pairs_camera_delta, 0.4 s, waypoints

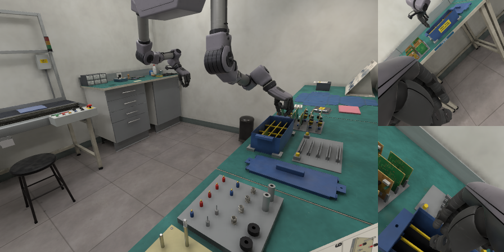R 465 -64 932, 12 94 32, 81 10 -58, 10, tips 15 34 125, 22 60 126, 5 60 126, -11 40 66, -27 38 59. L -33 -310 1443, 16 93 33, -68 -14 72, 8, tips 15 -35 124, 21 -58 125, 5 -58 125, -11 -40 66, -27 -38 59. Base. Camera 427, -6 -93 -36

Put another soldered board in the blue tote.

R: position x=+114 y=-43 z=+103 rotation rx=+0.2 ry=-0.3 rz=+0.9 grip=+2 thumb thumb_x=+0 thumb_y=-2 thumb_z=+0 index index_x=+0 index_y=+2 index_z=+0 middle middle_x=+0 middle_y=+1 middle_z=+0 ring ring_x=+0 ring_y=+0 ring_z=-1 little little_x=+0 little_y=+0 little_z=+0 | L: position x=+0 y=+0 z=+0 rotation rx=-0.1 ry=+0.0 rz=+0.0 grip=+1 thumb thumb_x=+0 thumb_y=+0 thumb_z=+0 index index_x=+0 index_y=+0 index_z=+0 middle middle_x=+0 middle_y=+0 middle_z=+0 ring ring_x=+0 ring_y=+0 ring_z=+0 little little_x=-1 little_y=+0 little_z=+0 | base forward=+0 left=+0 turn_left=+0.0
